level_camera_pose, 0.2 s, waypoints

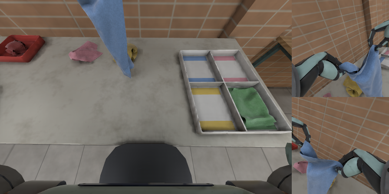R -63 65 353, -47 87 16, -4 -20 98, 0, tips 12 38 102, 18 48 105, 4 46 104. L -216 64 364, 50 86 7, -23 21 -95, 0, tips 13 -39 102, 18 -50 105, 3 -42 102. Base. Head 0 49. Camera 447, 0 89 46, 100 0 0
R484516338453587516496480598000t500500500i500500500m500500500 L446516341550586507477521405000t500500500i500500500m500500500 B500500500 E500500

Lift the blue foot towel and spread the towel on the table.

R485516338t502512495i499490496m499498498 L447516341t502490495i499513495m500500501
